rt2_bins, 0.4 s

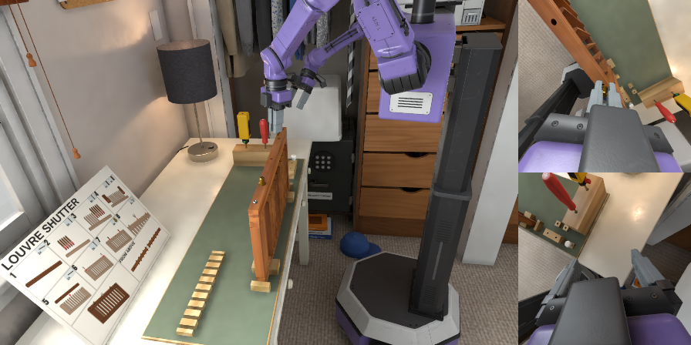R 532 -210 202, 32 50 -81, 76 -64 -9, 94. L 418 267 302, 4 7 -100, 85 -53 0, 12. Base. Camera 5 1208 746, 40 -77 -50, -91 -41 -9

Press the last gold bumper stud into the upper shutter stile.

0 128 128 128 128 128 128 0 126 128 121 128 128 128 255 128 128 128
